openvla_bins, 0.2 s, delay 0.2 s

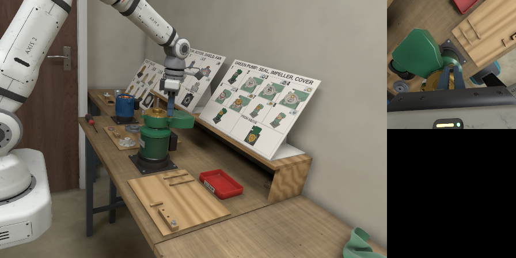R -84 -62 957, -13 93 34, -3 33 -94, 9. Camera 1292, 14 -93 -35

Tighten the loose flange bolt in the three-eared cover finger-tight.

128 128 128 118 197 154 0
